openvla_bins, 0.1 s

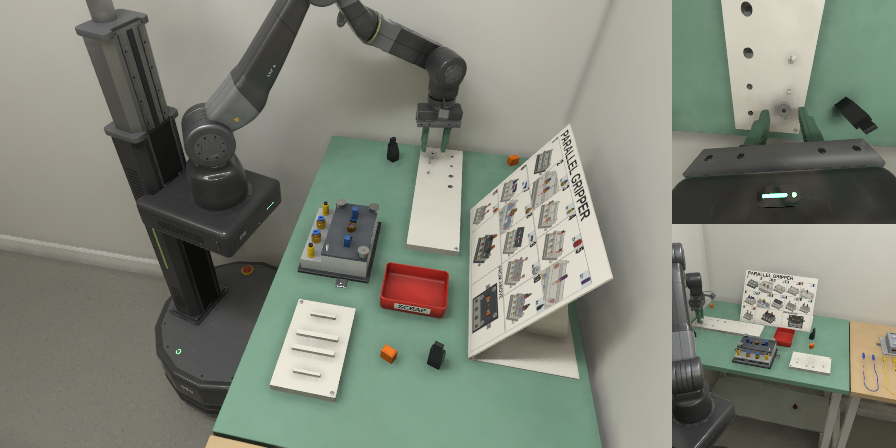R 265 -209 1285, 0 74 68, -100 -2 2, 41. Base. Camera 774, -1 -73 -68

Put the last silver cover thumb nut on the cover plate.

128 131 130 128 130 129 95 128 128 128
